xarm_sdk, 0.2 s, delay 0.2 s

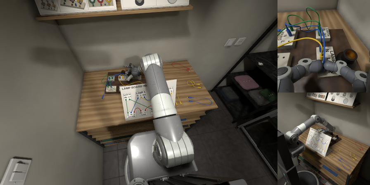R 785 155 73, 20 80 -57, 97 -24 0, 0, tips 0 -14 157, 30 110 169, 0 10 160, -30 112 167. Base. Head -9 55. Camera 9 144 876, 57 -9 -82, -16 -99 0
arm.set_servo_cartesian([784.9, 154.8, 73.2, 179.9, -55.5, 76.0])
arm.set_gripper_position(3)
arm.move_thumb(0.0, -13.7, 156.7)
arm.move_index(30.3, 110.1, 168.7)
arm.move_middle(0.0, 10.1, 160.0)
arm.move_ring(-30.3, 112.2, 166.9)
base.move(0.0, 0.0, 0.0)
head.move(-9.3, 55.1)

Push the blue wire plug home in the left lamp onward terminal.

arm.set_servo_cartesian([785.5, 153.7, 62.0, 180.0, -55.1, 76.0])
arm.set_gripper_position(0)
arm.move_thumb(0.0, -3.6, 151.7)
arm.move_index(30.3, 103.1, 172.8)
arm.move_middle(0.0, -6.8, 150.0)
arm.move_ring(-30.3, 104.4, 171.5)
